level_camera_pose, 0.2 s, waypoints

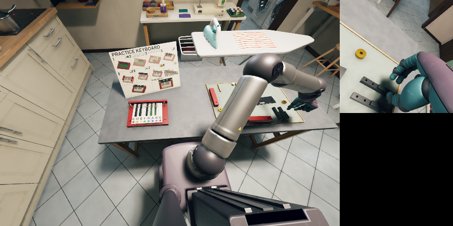R 737 575 365, 2 100 -2, 100 -2 5, 23, tips 15 28 125, 24 66 126, 6 66 125, -10 40 66, -22 39 60. Base. Head -4 60. Camera 667, 0 87 50, 100 0 0
R684644341502600498600498505023t500500500i500500500m500500500r500500500l500500500 B500500500 E500500

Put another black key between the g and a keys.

R686644341503600499600497505023
